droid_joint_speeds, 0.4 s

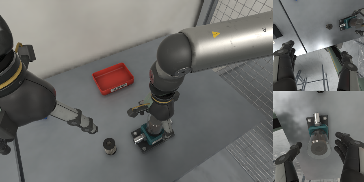R joints 104 -15 -108 81 -71 17 167, 440 157 105, 0 0 -100, 94 35 0, 94, tips 0 -57 145, 23 55 147, 0 55 147, -23 55 147. L joints 13 134 3 131 -69 43 -134, 337 397 323, 0 0 -100, 0 -100 0, 126, tips 0 76 145, 23 -74 147, 0 -74 147, -23 -74 147. Torso joints 754. Base. Camera 188 258 625, 59 -8 -80, -12 -99 1

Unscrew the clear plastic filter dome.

[0.00, -0.02, 0.00, -0.02, 0.00, 0.01, -0.01, 0.35, 0.000, 0.010, 0.000, 0.000, -0.016, 0.000, 0.000, -0.016, 0.000, 0.000, -0.016, 0.000, 0.00, 0.00, 0.00, 0.00, 0.00, 0.00, 0.00, 0.00, 0.000, 0.000, 0.000, 0.000, 0.000, 0.000, 0.000, 0.000, 0.000, 0.000, 0.000, 0.000, 0.000, 0.000, 0.000, 0.000]
